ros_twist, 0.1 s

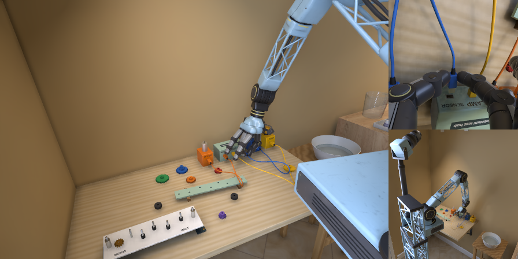R 657 162 47, -10 26 -96, -36 89 28, 9, tips 0 -16 175, 30 94 176, 0 15 177, -30 95 177. Camera -198 491 610, 90 -9 -43, -14 -99 -7

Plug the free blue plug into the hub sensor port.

twist: {linear: {x: 0.015, y: -0.001, z: -0.005}, angular: {x: -0.01, y: -0.07, z: 0.03}}
gripper: {position: 0.000}
thumb: {thumb_x: 0.000, thumb_y: 0.000, thumb_z: 0.000}
index: {index_x: 0.000, index_y: 0.000, index_z: 0.000}
middle: {middle_x: 0.000, middle_y: 0.000, middle_z: 0.000}
ring: {ring_x: 0.000, ring_y: 0.000, ring_z: 0.000}
